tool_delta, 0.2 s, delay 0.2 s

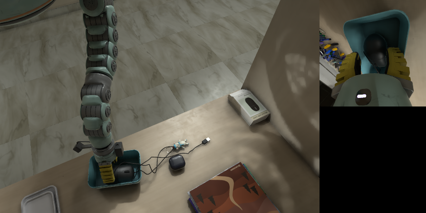R -198 691 218, 4 93 -38, -9 38 92, 56. Camera 747, -4 83 56, 100 4 0

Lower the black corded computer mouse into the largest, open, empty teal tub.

R499494473500500500499
